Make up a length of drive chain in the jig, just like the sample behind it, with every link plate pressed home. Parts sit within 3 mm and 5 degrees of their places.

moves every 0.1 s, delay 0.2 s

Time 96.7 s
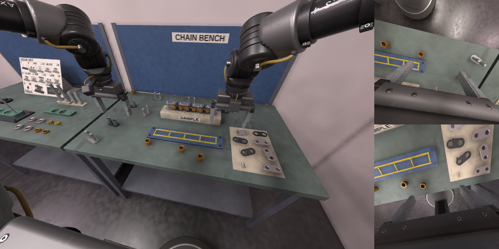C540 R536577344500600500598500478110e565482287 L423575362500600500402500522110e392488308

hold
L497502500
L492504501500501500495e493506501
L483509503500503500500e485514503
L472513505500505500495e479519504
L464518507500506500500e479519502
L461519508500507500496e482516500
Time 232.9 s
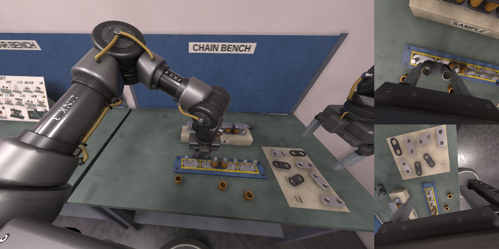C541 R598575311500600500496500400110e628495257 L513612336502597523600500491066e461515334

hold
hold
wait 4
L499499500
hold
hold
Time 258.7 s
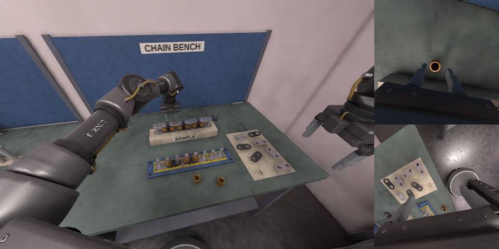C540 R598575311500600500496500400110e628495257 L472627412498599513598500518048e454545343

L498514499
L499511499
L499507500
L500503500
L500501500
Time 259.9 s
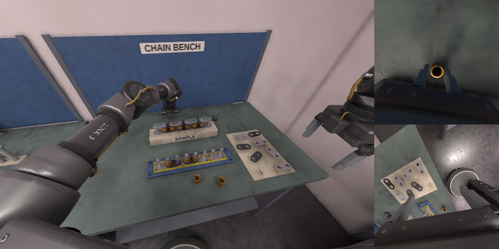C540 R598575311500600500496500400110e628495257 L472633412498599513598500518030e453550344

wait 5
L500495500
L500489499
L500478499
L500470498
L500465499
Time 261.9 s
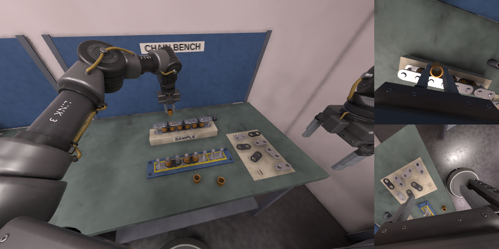C540 R598575311500600500496500400110e628495257 L474600397496599513595500531029e439521341

L507498469499483500500e493487495
L507498469499483499500e495487495
L507499469500483499500e497487495
L506501469500483500500e498489495
L507501468499483500500e501488495
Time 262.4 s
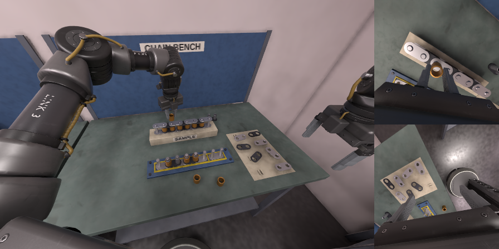C540 R598575311500600500496500400110e628495257 L477599382492599512582499558029e435514338

L507501466499483500500e501491496
L507502464499483500500e501491496
L507504462499483500500e502491495
L507505460499482500500e502493496
L506506460499482500500
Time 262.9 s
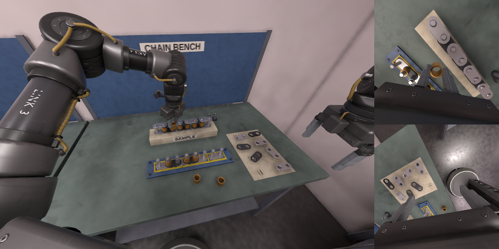C541 R598575311500600500496500400110e628495257 L480600367489599509563500578029e435509336

L507505461500483500500
L507506463500484500500e507495498
L507507465499486500500e510493496
L506510471499490500500e509498499
L505513477499494500500e506506503
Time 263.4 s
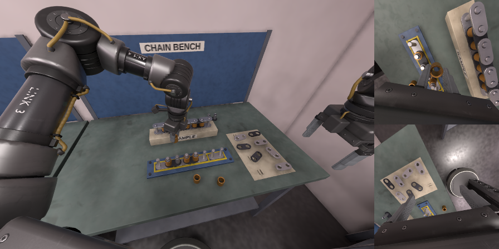C540 R598575311500600500496500400110e628495257 L484604345487599505536500593029e438507335

L503516485e505510505
L501517492e504511505
L500516496e503510505
L500513498
L500510499
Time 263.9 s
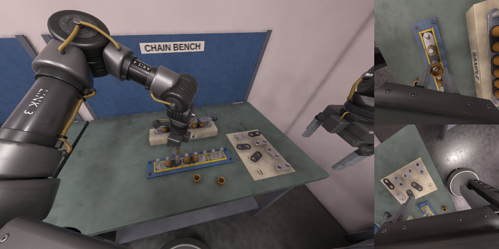C541 R598575311500600500496500400110e628495257 L485611338487599504531500595029e441512336

L500506500
hold
hold
hold
hold
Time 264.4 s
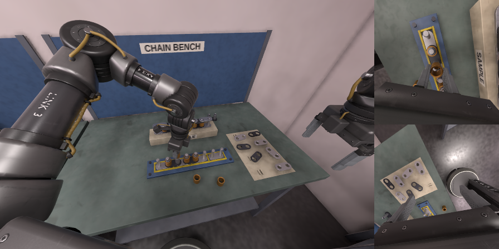C540 R598575311500600500496500400110e628495257 L485615338487599504531500595029e442514338

L500500500
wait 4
L500501500
L500503500500499500500
L500504500
L500505500
L500504499
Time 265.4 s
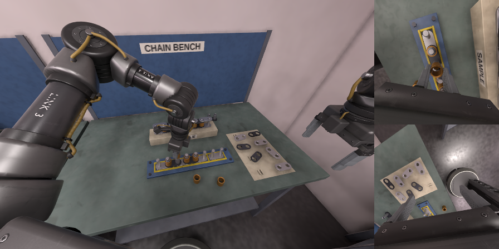C540 R598575311500600500496500400110e628495257 L485616338487599504530500595029e442515338

L500504499
L500504500
L500505501
L500504500
L500504500
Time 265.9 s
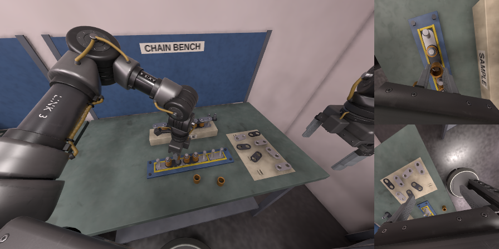C540 R598575311500600500496500400110e628495257 L485619338487599504530500595029e443517339

L499503500
L499502500
L500501500
L500501500
hold
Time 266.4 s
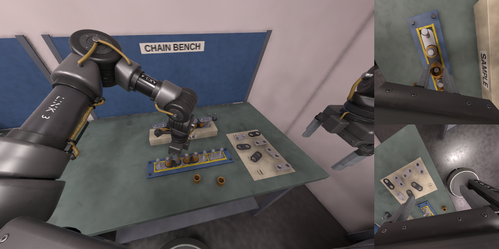C540 R598575311500600500496500400110e628495257 L485620338487599504530500595029e443518339

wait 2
L500501500
L500503500
L500505499
L500507499
L500509499
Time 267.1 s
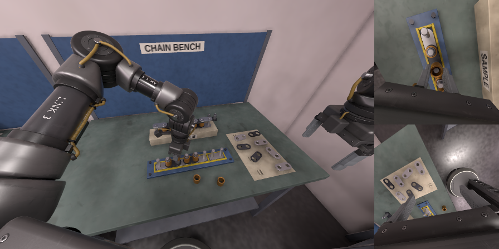C540 R598575311500600500496500400110e628495257 L485621338487599504530500595029e443519339

L500511500
L500510500
L500509500
L500507500
L500505500
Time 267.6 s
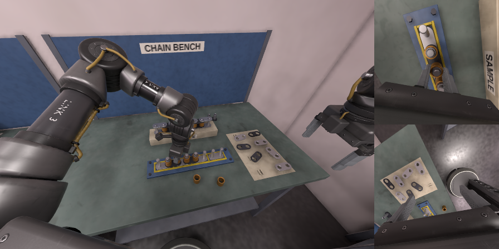C541 R598575311500600500496500400110e628495257 L485626338487599504530500595029e444523341

hold
hold
hold
L500501500500500499514
L500501500500500499510
L500502500500500500500
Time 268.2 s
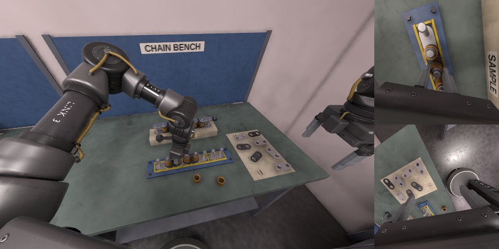C540 R598575311500600500496500400110e628495257 L485627338487599504530500595029e444524341

L500501500
hold
hold
hold
hold
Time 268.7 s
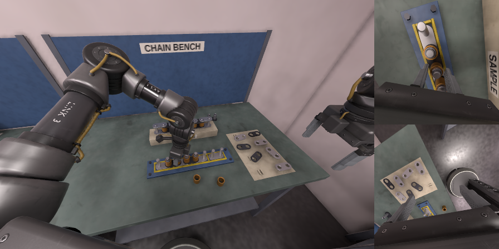C540 R598575311500600500496500400110e628495257 L485628338487599504530500595039e444524341

R500501503500502500500 L500495500
R501502507501505501500 L500490501
R502504513502509502500 L500483501e498485495
R503506519503513502496 L499478500e496481494
R503507521503515502500 L496474500e492479493
R503507522503516502495 L492473501e486480493
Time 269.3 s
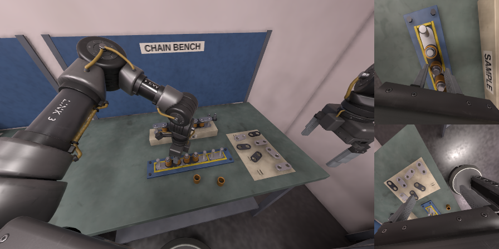C540 R599577316498600503484502401110e628496259 L485621338487599504530500595039e443519339

R503508522504516502500 L483474503e478480492
R503508523504516502500 L474474505e470480492
R504508523504516503500 L467474506e464481491
R504508523504516503496 L464474507e461482489
R505508522504516502500 L464479506500502500500e461486488
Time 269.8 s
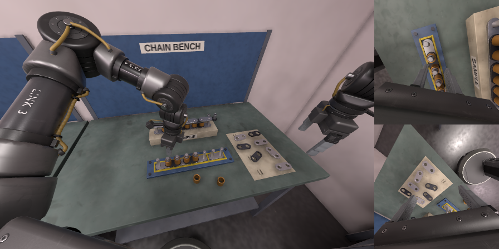C540 R601581327495599509457506410105e628501265 L476608340487599504530500595039e431509336

R504508522504516502500 L465482505499505499500e461489488
R503508522504516502500 L465488504499509499500
R504509522503517502497 L464493503499512499500
R504508523504517503500 L464496503498514498500
R504508523504516503500 L464497503498516498500
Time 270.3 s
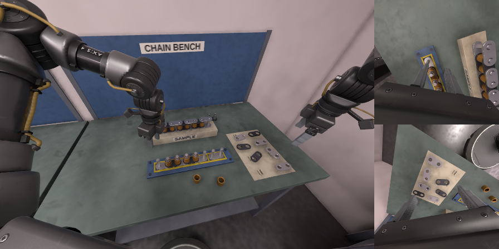C540 R603585339495599516433509426098e628505270 L458600343490599504541500591039e410504330

R505508522504516502500 L464497502498516498500
R505508522504516502497 L465497501498516498500
R505507523504516502500 L465498502498516498500e463505482
R505507523503516502500 L464500503499516498500e465506481
R505507523503516502500 L464499503499516498500
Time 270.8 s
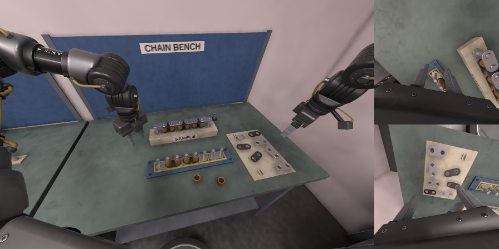C540 R606589351497597524413510451095e627510276 L438598345495600503567501575039e390507323

R504508523504516503496 L464498503498516498500
R504508523504516503500 L465498503498515498500
R505508522504516502500 L468498503498514498500
R505508522504516502500 L476498502499511499500
R505508522504516502497 L484499501500507499500
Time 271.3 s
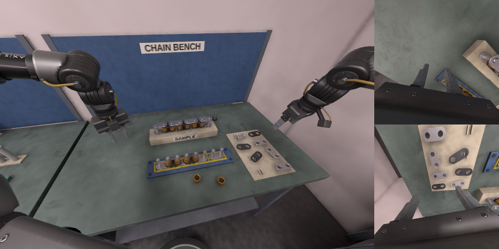C540 R608593362500595530403508476091e624515283 L422598346500600501583500557039e373512313

R506508522504516502507 L492499500500504500500
R506507522504516502500
R505508522504516503500 L500500500
R504508522503516503496
R503508522503516502500
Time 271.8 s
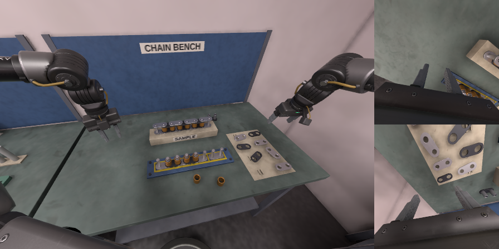C540 R611597373505594535400504504088e620521290 L418597346500600500586500550039e370514311

R503507520503515502500
R503505515503511501500
R503503509502507501500
R502501504
R500501501501501500500
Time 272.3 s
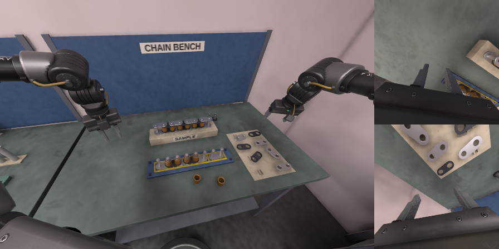C541 R613600382510592537403500526084e615525296 L418598346500600500586500550039e370514311

R499500500
hold
hold
B500500504
B500500516
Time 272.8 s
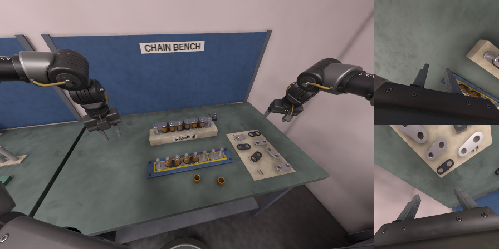C540 R613600382511592538404500527084e615526296 L418598346500600500586500550039e370514311

B500500533
R497499501 B500500549
R496499501 L496501499 B500500560
B500500564
R499500500 B500500565
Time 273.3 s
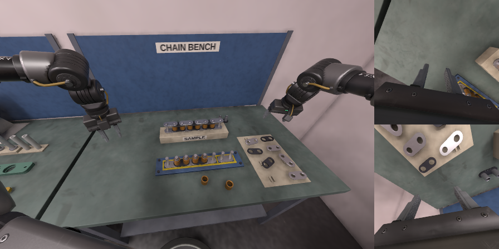C541 R613600382510592538404500527084e614526296 L417598346500600500586500551039e370514311

B500500559
B500500549
B500500535
R502500499 B500500518
R503500498 L502499500
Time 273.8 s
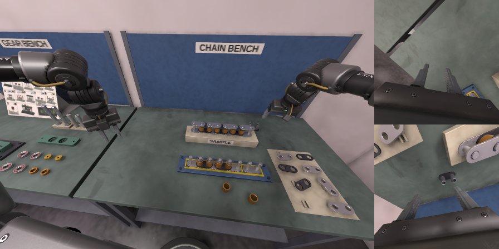C541 R612600382511592538404500527084e615526296 L417598346500600500586500551039e370514310

R504500498 L503499501
hold
hold
hold
hold
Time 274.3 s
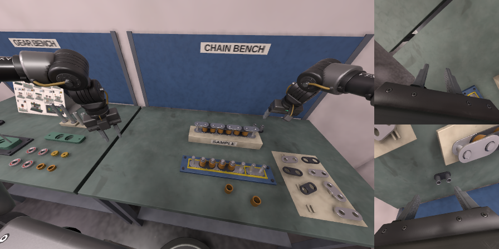C540 R613601382511592538404500527084e614526296 L418597347500600500586500550039e370514311

hold
hold
R500503505
R498507511
R496514520
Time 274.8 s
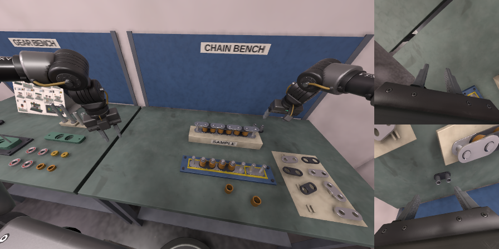C540 R613601383510592538404500527084e614526297 L418597347500600500586500550039e370514311

R496519527
R496524529
R497525527
R497525520
R497524513
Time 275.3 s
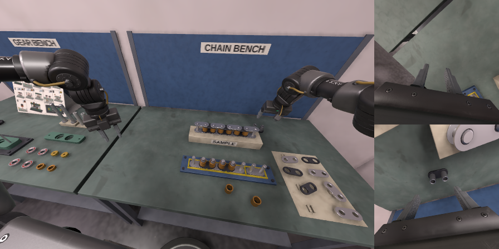C541 R611610395510592537404500527084e600536307 L418598346500600500586500551039e370514311

R499519507
R500513504
R500505502
hold
hold
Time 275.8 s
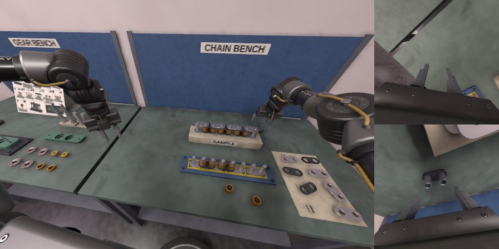C541 R610619399510592538404500527084e593545311 L418598347500600500586500550039e370514311

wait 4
R500500500
hold
hold
R500502500
R500505500
R501511500500501500500
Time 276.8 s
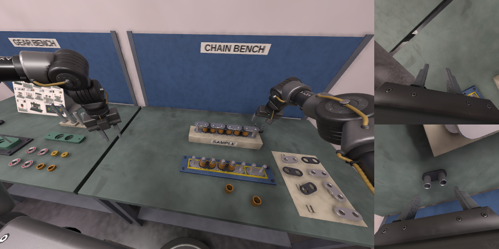C540 R610619399511592538404500527084e594545311 L418598347500600500586500551039e370514311

R501515500
R500517500
R499518499
R500517499
R501515499
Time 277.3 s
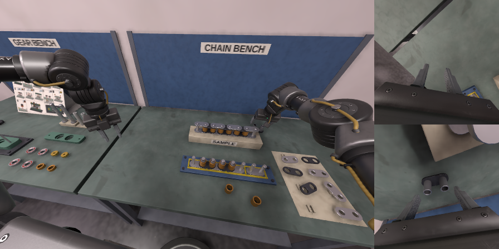C541 R610627399511592538404500528084e593550312 L418598347500600500586500551039e370514311

R501511500500501500500
R500507501
R499504500
hold
hold
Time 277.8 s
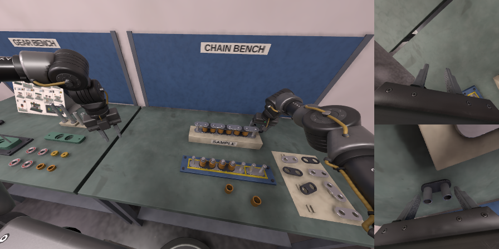C541 R611632399511592537404500529084e592554312 L418598347500600500586500551039e370514311

hold
R500500500500500500460
R500500500500500500460
R500500500500500500460
R500500500500500500460
R500500500500500500490
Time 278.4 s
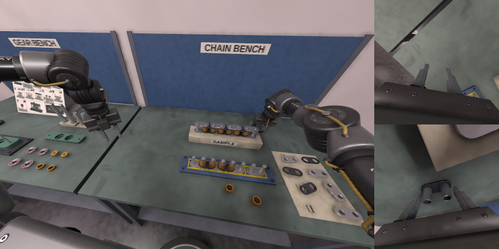C541 R611632399511592537404500529066e592554312 L418598347500600500586500551039e370514311

R500500500500500500490
R500500500500500500490
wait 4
R500496500
R500491500
R500481500
R500474499
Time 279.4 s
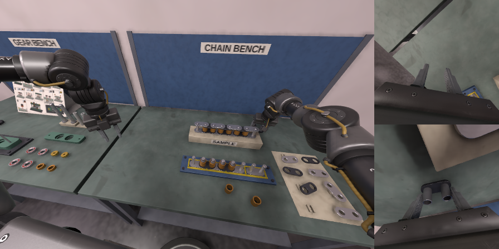C541 R611631399511592537404500529066e592553312 L418598347500600500586500550039e370514311

R502467495
R504465491
R507461487
R507461483
R504464478500499500500
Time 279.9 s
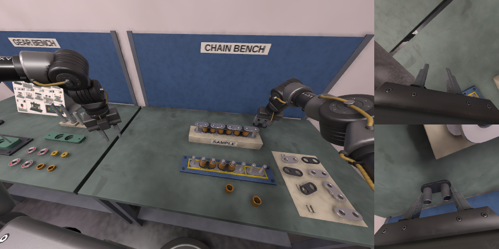C541 R612615396512592537404500529066e599540308 L418598347500600500586500550039e370514311

R500471472500498500500
R493482466500497500500
R487491462500496501500e534482472
R483496458499495501500
R481498457499495500500
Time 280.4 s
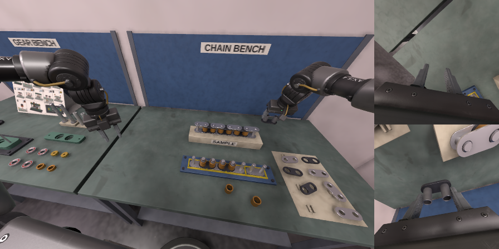C541 R610603382510592539403500525066e616527296 L418598347500600500586500550039e370514311

R480499456499495500500
R480500456500495500500
R478500459500495501500
R476500461
R471500465499498500500e502492493
